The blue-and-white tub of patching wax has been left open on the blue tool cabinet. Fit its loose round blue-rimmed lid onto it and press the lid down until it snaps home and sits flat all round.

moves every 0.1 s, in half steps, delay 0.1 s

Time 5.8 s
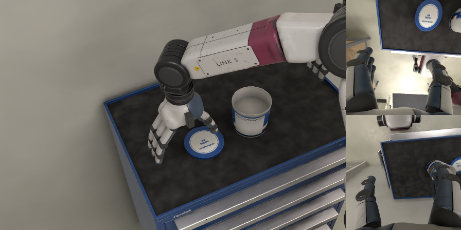C548 R585689450500600500408500461126t500425645i523574647m500574647r477574647e659614423 L486698401500600500592500539126t500576645i523426647m500426647r477426647e556611376

hold
L503506507500504500500
L506516517500508500500
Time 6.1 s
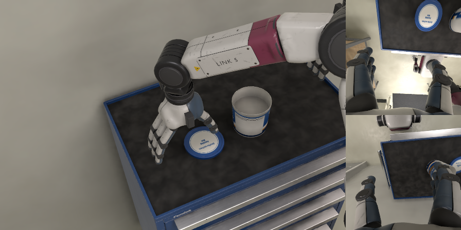C548 R585689450500600500408500461126t500425645i523574647m500574647r477574647e658614423 L486699402500600500593500537126t500576645i523426647m500426647r477426647e556612376

L510526530500514500500
L512536542500518500500
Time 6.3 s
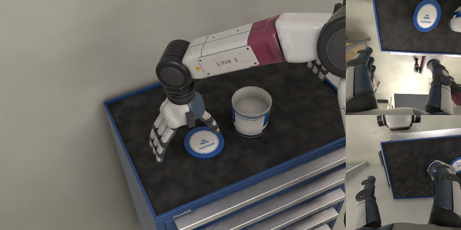C548 R585689450500600500408500461126t500425645i523574647m500574647r477574647e658614423 L487702405500600500595500532126t500576645i523426647m500426647r477426647e556612377

L516548555500524500500
L519556563500528500500
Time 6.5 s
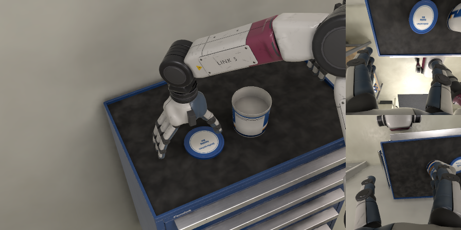C548 R585689450500600500408500461126t500425645i523574647m500574647r477574647e658614423 L489707412500600500597500523126t500576645i523426647m500426647r477426647e554614380

L521560568500530500500
L520562570502532500500
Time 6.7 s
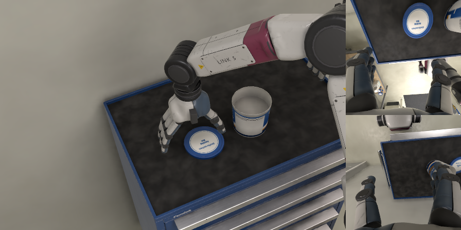C548 R585689450500600500408500461126t500425645i523574647m500574647r477574647e658614423 L491712417500600499599500514126t500576645i523426647m500426647r477426647e553617384

L521564568502532500500
L521566564502532500500
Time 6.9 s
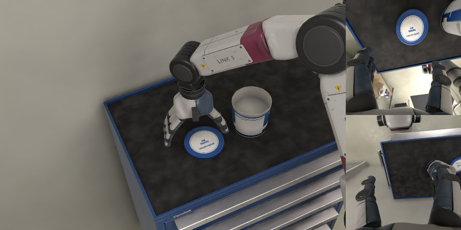C548 R585689450500600500408500461126t500425645i523574647m500574647r477574647e658614423 L493719424500600499600500502126t500576645i523426647m500426647r477426647e551621388

L518566559502530500500
L515566551502528500500
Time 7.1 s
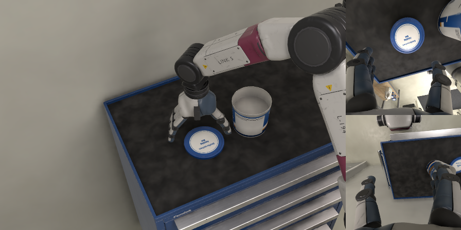C548 R585689450500600500408500461126t500425645i523574647m500574647r477574647e658614423 L495727431500600499600500491126t500576645i523426647m500426647r477426647e549625392

L510562540502520500500
L508552527502512500500
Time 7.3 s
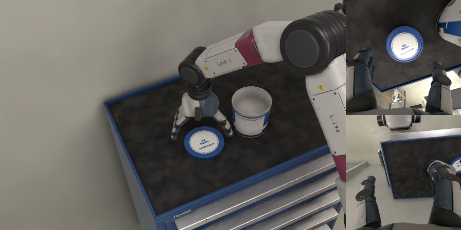C548 R585689450500600500408500461126t500425645i523574647m500574647r477574647e658614423 L497735436500600500598500481126t500576645i523426647m500426647r477426647e547629396

L506538517
L505524509
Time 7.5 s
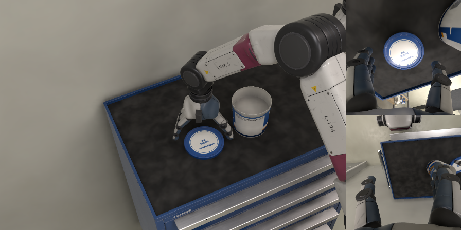C548 R585689450500600500408500461126t500425645i523574647m500574647r477574647e658614423 L497738438500600500598500480126t500576645i523426647m500426647r477426647e546631397

L501512504
hold
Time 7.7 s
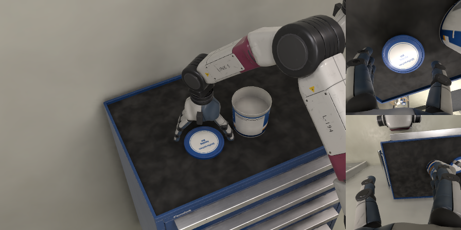C548 R585689450500600500408500461126t500425645i523574647m500574647r477574647e658614423 L497739438500600500598500480126t500576645i523426647m500426647r477426647e546632398

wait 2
L500502498
L500506498
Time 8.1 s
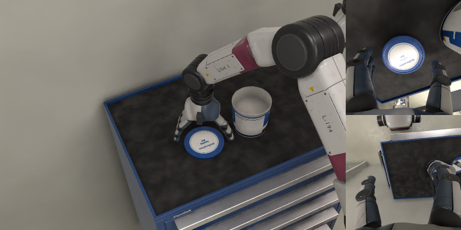C548 R585689450500600500408500461126t500425645i523574647m500574647r477574647e658614423 L497740438500600500598500480126t500576645i523426647m500426647r477426647e546632398

L500510498
L501512496
